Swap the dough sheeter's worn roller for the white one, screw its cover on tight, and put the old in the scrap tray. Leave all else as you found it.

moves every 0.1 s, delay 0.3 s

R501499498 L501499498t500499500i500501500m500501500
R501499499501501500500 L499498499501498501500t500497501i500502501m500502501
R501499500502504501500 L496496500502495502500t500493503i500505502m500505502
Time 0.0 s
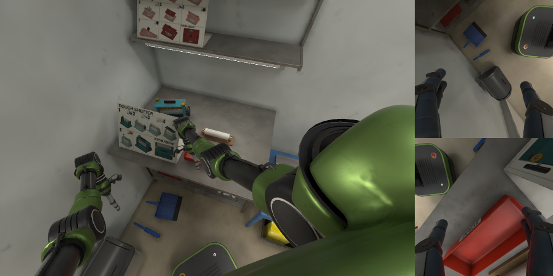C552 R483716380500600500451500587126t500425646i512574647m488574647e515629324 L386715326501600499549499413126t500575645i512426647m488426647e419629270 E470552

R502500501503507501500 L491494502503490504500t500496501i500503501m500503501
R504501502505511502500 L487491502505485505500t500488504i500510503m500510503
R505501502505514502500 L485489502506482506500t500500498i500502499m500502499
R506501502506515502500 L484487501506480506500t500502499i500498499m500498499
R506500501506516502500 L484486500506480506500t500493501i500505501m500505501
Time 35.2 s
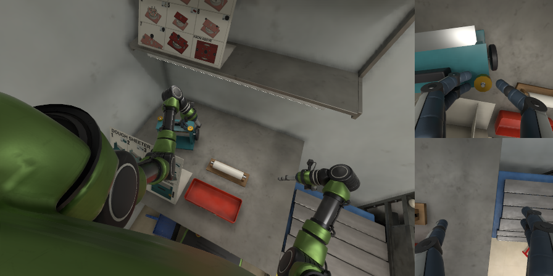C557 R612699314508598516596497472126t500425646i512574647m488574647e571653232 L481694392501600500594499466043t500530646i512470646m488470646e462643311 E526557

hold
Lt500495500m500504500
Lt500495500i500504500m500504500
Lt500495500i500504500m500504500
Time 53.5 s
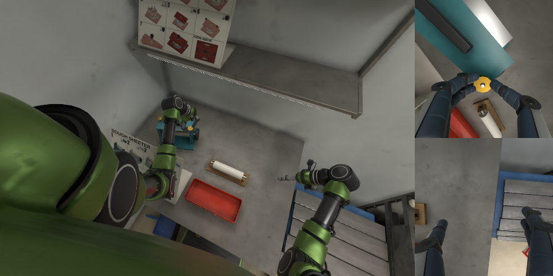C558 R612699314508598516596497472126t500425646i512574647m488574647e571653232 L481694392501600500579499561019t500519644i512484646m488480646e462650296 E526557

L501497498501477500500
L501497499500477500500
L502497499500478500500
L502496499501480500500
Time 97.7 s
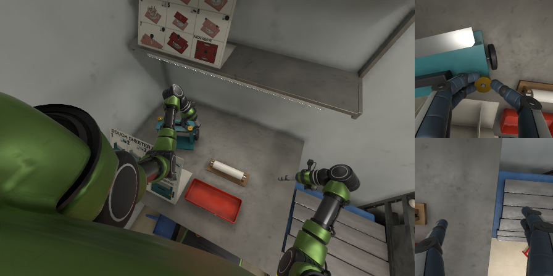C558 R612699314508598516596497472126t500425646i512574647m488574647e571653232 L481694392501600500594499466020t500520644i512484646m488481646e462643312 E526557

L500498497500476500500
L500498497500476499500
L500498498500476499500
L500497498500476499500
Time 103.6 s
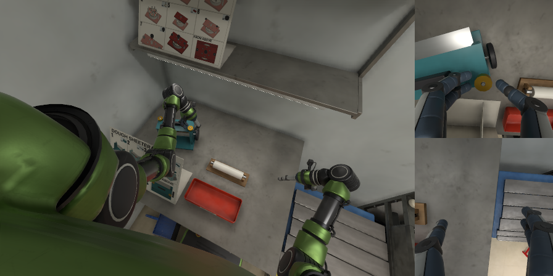C557 R612699314508598516596497472126t500425646i512574647m488574647e571653232 L481693393501600500590499456042t500530645i512471647m488471647e462642314 E526557

Lt500496501i500505500m500505500
Lt500496501i500505500m500505500
Lt500496500i500505500m500505500
Lt500494500i500505500m500505500
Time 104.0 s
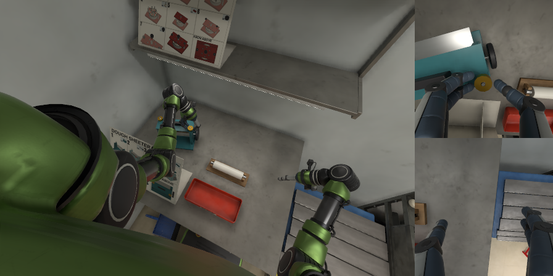C557 R612699314508598516596497472126t500425646i512574647m488574647e571653232 L481693393501600500590499456032t500525645i512476647m488476647e462642314 E526557

Lt500499500i500505500m500505500
Li500505500m500500499
Lt500486494i500510496m500511496
Lt500472486i500520491m500521491
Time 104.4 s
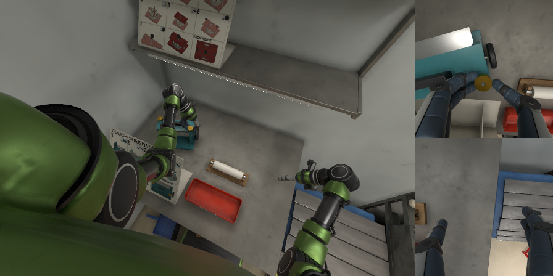C557 R612699314508598516596497472126t500425646i512574647m488574647e571653232 L481693393501600500590499456025t500522646i512481647m488480647e462642314 E526557

Lt500467483i500524489m500525490
Lt500474488i500519492m500521492
L499498498500496500500
L499498498500491500500
L499498498500484500500t500474488i500520492m500523491
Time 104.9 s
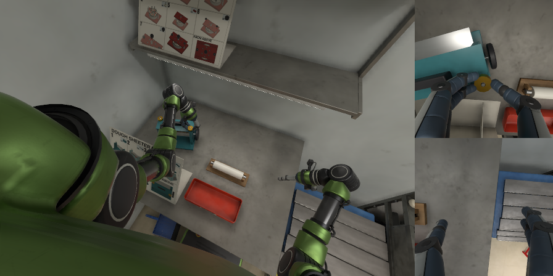C558 R612699314508598516596497472126t500425646i512574647m488574647e571653232 L481693392501600500590499456020t500520644i512483646m488481646e462642314 E526557

L499498498500480500500t500471485i500522490m500525489
L499498498500477500500t500468482i500525488m500528487
L499498498500476500500t500466481i500526487m500529486
L499498498500476500500
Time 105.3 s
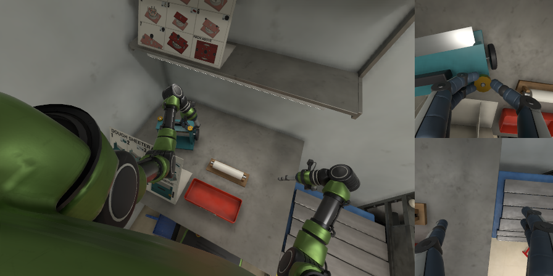C558 R612699314508598516596497472126t500425646i512574647m488574647e571653232 L481693392501600500594499467020t500520644i512484646m488481646e462643311 E526557

L499498497501476499500t500467482m500530486
L500498497501476499500
L500498498501476500500
L500498498500476500500
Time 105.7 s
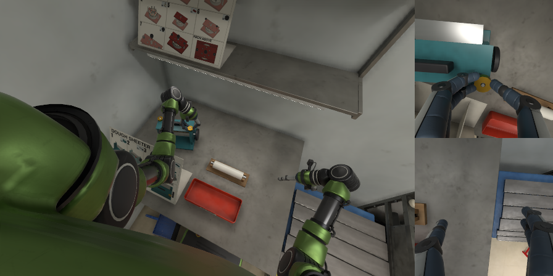C558 R612699314508598516596497472126t500425646i512574647m488574647e571653232 L481693392501600500599499490019t500519644i512484646m488481646e461645308 E526557

L500498498500476500500
L500498498500476499500
L501498498500476500500
L501497498500476500500
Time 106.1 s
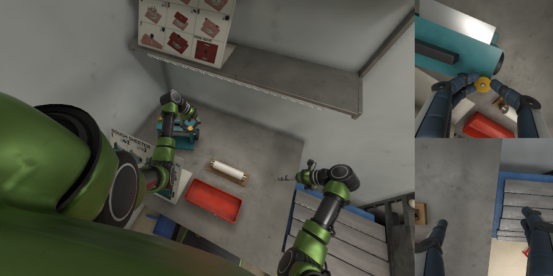C558 R612699314508598516596497472126t500425646i512574647m488574647e571653232 L481693392501600500598499521019t500519644i512484646m488481646e462647302 E526557

L501497498501476500500
L501497498501476499500
L501497498501476500500
L501497498500476500500
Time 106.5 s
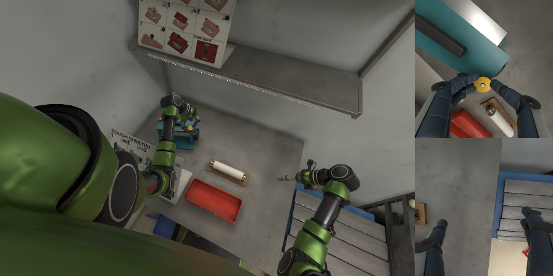C558 R612699314508598516596497472126t500425646i512574647m488574647e571653232 L481693392500600500590500544019t500519644i512484646m488481646e462649299 E526557

L501497498501476500500
L502497498501476500500
L501497498501476500500
L501498498500476500500
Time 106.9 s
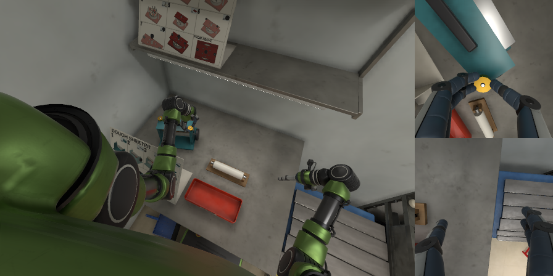C558 R612699314508598516596497472126t500425646i512574647m488574647e571653232 L481693392500600500572500569019t500519644i512484646m488481646e463650295 E526557

L502499499500477500500
L502499499500480500500
L502499499500483500500
L502499498501489500500t500468483m500531485
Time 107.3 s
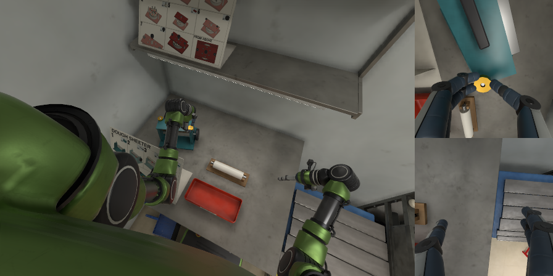C557 R612699314508598516596497472126t500425646i512574647m488574647e571653232 L481693392500600501550499587019t500519644i512484646m488481646e464651293 E526557

hold
hold
hold
L501498499500500499500
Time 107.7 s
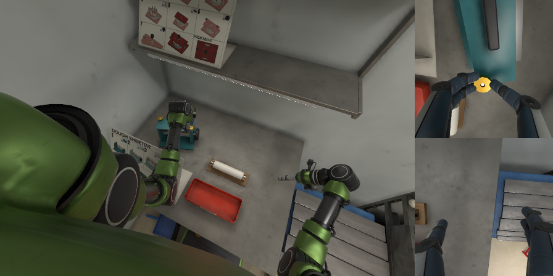C557 R612699314508598516596497472126t500425646i512574647m488574647e572653232 L481693392500600501534500594019t500519644i512484646m488481646e464651292 E526557

L500498499
L500497499
L500495499500500500500
L500493499
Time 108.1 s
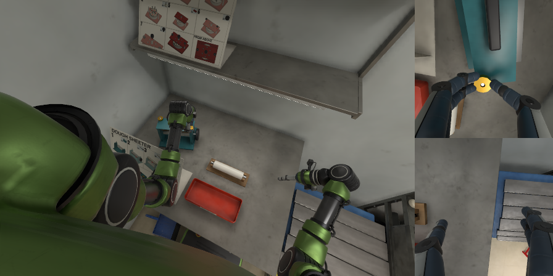C557 R612699314508598516596497472126t500425646i512574647m488574647e571653232 L481693392500600501533499594019t500519644i512484646m488481646e464651291 E526557

L500492499
L500492499
L500492498t500473488i500522490m500528487
L500491499t500478491i500518492m500524490
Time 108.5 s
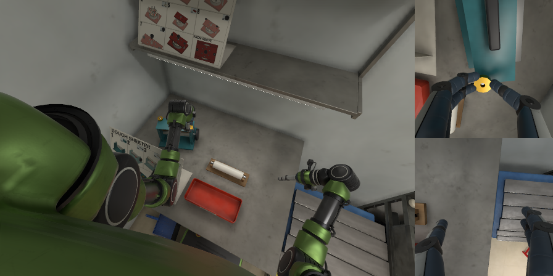C557 R612699314508598516596497472126t500425646i512574647m488574647e571653232 L481691392500600501533499594019t500519644i512484646m488481646e464651292 E526557

L501491499
L500491499
L500492499
L500494499
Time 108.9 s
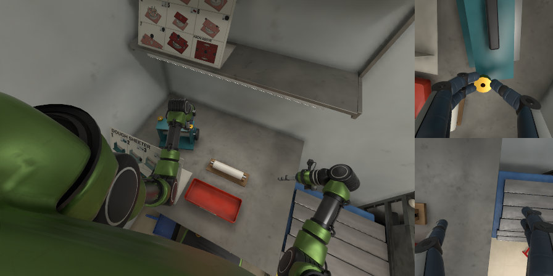C557 R612699314508598516596497472126t500425646i512574647m488574647e571653232 L481689392500600501533499594020t500519644i512484646m488481646e464651292 E526557

L500496499t500475490i500519492m500525489
Lt500472487i500521490m500527487
Lt500469484i500524488m500530485
Lt500468483i500525488m500531485
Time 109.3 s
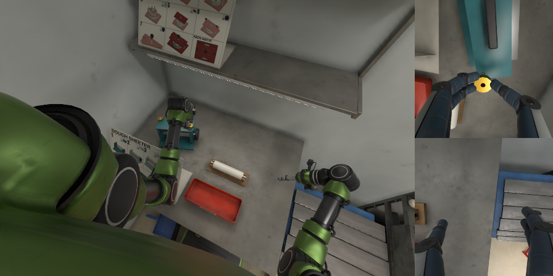C557 R612699314508598516596497472126t500425646i512574647m488574647e571653232 L481687392500600501533499594020t500519644i512484646m488481646e464651293 E526557

hold
L504499497500501500500m500531484
L511499494500504500500
L522500489500507500500
L533500485500511500500
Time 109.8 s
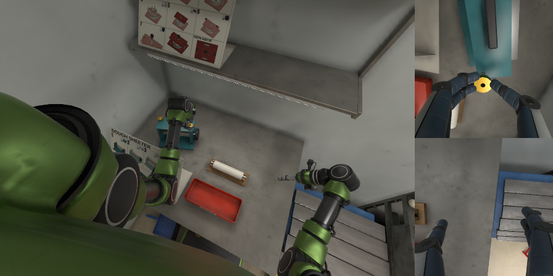C557 R612699314508598516596497472126t500425646i512574647m488574647e571653232 L481687392500600501533499594019t500519644i512485646m488481646e464651293 E526557

L542500482500513500500
L546500481500515500500
L548500480500515500500
L547501481500515499500
